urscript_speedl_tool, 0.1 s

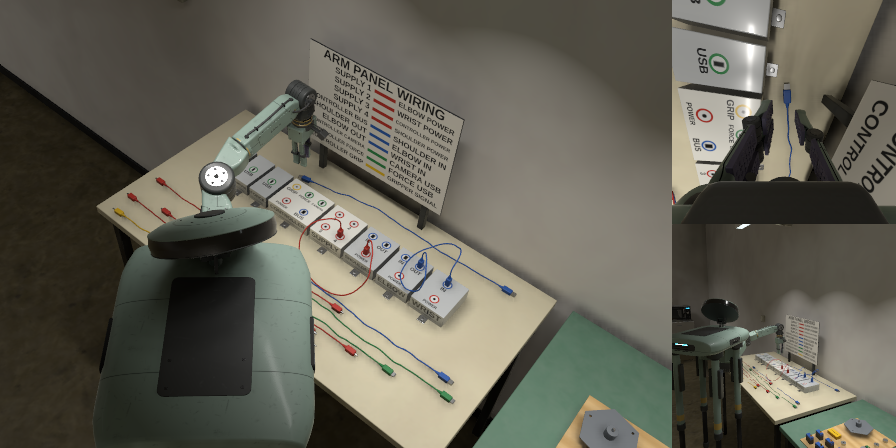R -19 1468 1596, 5 100 5, 50 -7 86, 28. Base. Camera 1586, 4 74 67, 100 -6 0

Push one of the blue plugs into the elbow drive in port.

speedl(in_tool([-0.010, 0.042, 0.134, 0.21, 0.03, -0.22]), a=5)
rq_move(195)
set_base([0.000, 0.000, 0.00])
